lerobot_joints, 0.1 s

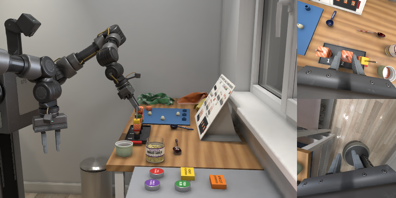R joints 125 41 -115 134 -72 18 45, 400 -268 102, 0 0 -100, -71 -71 0, 32. L joints 128 26 -120 124 -72 -9 17, 548 233 145, 51 13 -85, 24 -97 0, 31. Torso joints 655. Base. Camera 1057 -1172 511, -30 93 -21, 95 31 0
{"right_j1.pos": 125.1, "right_j2.pos": 41.3, "right_j3.pos": -114.6, "right_j4.pos": 134.4, "right_j5.pos": -71.7, "right_j6.pos": 18.2, "right_j7.pos": 45.4, "right_grip.pos": 29, "left_j1.pos": 127.8, "left_j2.pos": 26.4, "left_j3.pos": -120.0, "left_j4.pos": 123.9, "left_j5.pos": -71.5, "left_j6.pos": -9.1, "left_j7.pos": 16.7, "left_grip.pos": 28, "t1.pos": 655.3, "forward.pos": 0.0, "left.pos": 0.0, "turn_left.pos": 0.0}

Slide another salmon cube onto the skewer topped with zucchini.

{"right_j1.pos": 125.1, "right_j2.pos": 41.3, "right_j3.pos": -114.6, "right_j4.pos": 134.5, "right_j5.pos": -71.7, "right_j6.pos": 18.2, "right_j7.pos": 45.5, "right_grip.pos": 29, "left_j1.pos": 126.4, "left_j2.pos": 26.3, "left_j3.pos": -120.4, "left_j4.pos": 124.3, "left_j5.pos": -71.3, "left_j6.pos": -10.9, "left_j7.pos": 17.3, "left_grip.pos": 24, "t1.pos": 655.4, "forward.pos": 0.0, "left.pos": 0.0, "turn_left.pos": 0.0}
